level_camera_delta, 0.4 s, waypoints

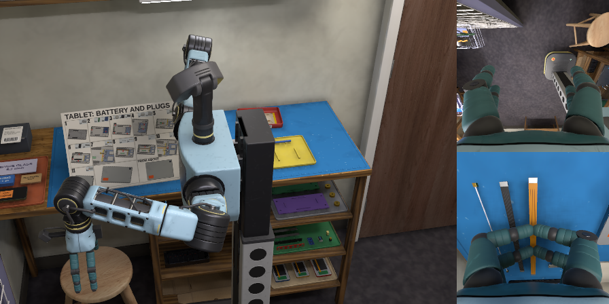R -151 1373 2049, 0 100 -1, 14 -1 -99, 0, tips 19 -6 108, 19 7 108, -19 7 108, -19 -6 108. L -336 1037 959, 0 100 0, -16 0 99, 112, tips 19 66 131, 19 -66 131, -19 -66 131, -19 66 131. Base. Camera 2227, 0 59 81, 100 -1 0

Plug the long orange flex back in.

R350486470501498500500t500503498i500495497m500496497r500505497 L500500500 B500500500
